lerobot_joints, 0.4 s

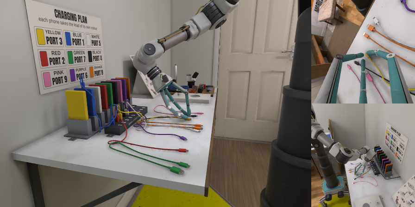R joints 46 40 -82 84 85 -97 43, 338 -252 30, -65 -3 -76, 76 3 -65, 16, tips 0 -4 199, 17 10 200, -17 10 200. Torso joints 520. Base. Camera 214 562 286, 30 -92 -25, -95 -30 -2
{"j1.pos": 46.3, "j2.pos": 39.6, "j3.pos": -81.8, "j4.pos": 84.2, "j5.pos": 85.4, "j6.pos": -96.6, "j7.pos": 42.5, "grip.pos": 9, "thumb_x.pos": 0.0, "thumb_y.pos": -3.6, "thumb_z.pos": 199.3, "index_x.pos": 16.7, "index_y.pos": 9.7, "index_z.pos": 199.7, "middle_x.pos": -17.2, "middle_y.pos": 10.0, "middle_z.pos": 200.0, "t1.pos": 520.0, "forward.pos": 0.0, "left.pos": 0.0, "turn_left.pos": 0.0}

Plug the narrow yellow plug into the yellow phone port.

{"j1.pos": 43.7, "j2.pos": 44.6, "j3.pos": -78.4, "j4.pos": 87.7, "j5.pos": 86.0, "j6.pos": -90.1, "j7.pos": 49.2, "grip.pos": 9, "thumb_x.pos": 0.0, "thumb_y.pos": -3.5, "thumb_z.pos": 199.3, "index_x.pos": 17.2, "index_y.pos": 10.3, "index_z.pos": 199.7, "middle_x.pos": -17.7, "middle_y.pos": 10.7, "middle_z.pos": 200.1, "t1.pos": 520.0, "forward.pos": -0.1, "left.pos": 0.0, "turn_left.pos": 0.0}
